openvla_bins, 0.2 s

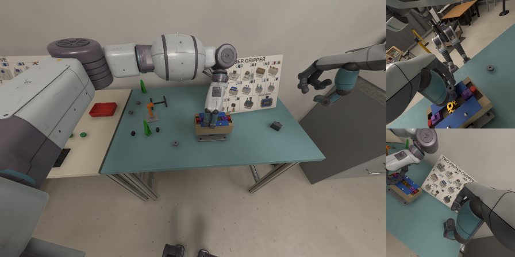R 382 -104 421, 0 63 78, -26 -75 61, 13, tips 24 34 133, 26 82 135, 9 54 93. L 75 -34 582, -1 65 76, 11 -76 65, 16, tips 21 -39 152, 34 -76 153, 9 -76 154. Base. Head 11 51. Camera 560, 0 -63 -77

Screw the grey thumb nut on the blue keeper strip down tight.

128 128 128 128 128 128 30 128 128 128 128 128 128 128 128 128 128 128 128 128 128 128 3 128 134 130 128 125 129 128 125 129 128 128 128 128 128
